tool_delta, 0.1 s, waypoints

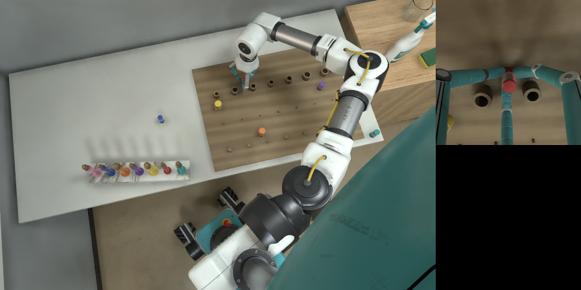R 102 1188 582, 0 100 0, 91 0 -41, 10, tips 0 -11 197, 9 8 198, -11 3 198. Base. Camera 1212, 0 97 26, 100 0 0

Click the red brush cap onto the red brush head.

R500500500500500500522t500520492i472477483m534489484 B500500500
